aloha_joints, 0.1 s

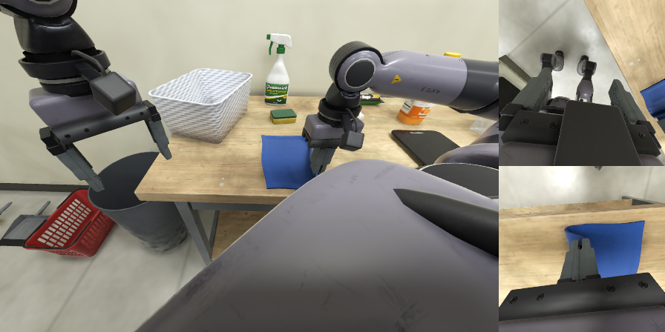R joints 65 106 -48 141 -72 96 -103, 227 -380 71, -1 -1 -100, 62 78 -1, 4. L joints 113 -4 -86 72 -69 99 -102, 399 -60 162, 0 0 -100, 0 -100 0, 94. Torso joints 302. Camera 119 -57 352, 53 -50 -68, -68 -73 0
[1.973, -0.062, -1.507, 1.257, -1.197, 1.725, -1.780, 1.00, 1.138, 1.856, -0.836, 2.463, -1.250, 1.683, -1.802, 0.04, 0.302]

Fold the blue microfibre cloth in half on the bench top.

[1.973, -0.061, -1.507, 1.258, -1.197, 1.725, -1.780, 1.00, 1.087, 1.624, -0.776, 2.451, -1.312, 1.755, -1.609, 0.00, 0.302]
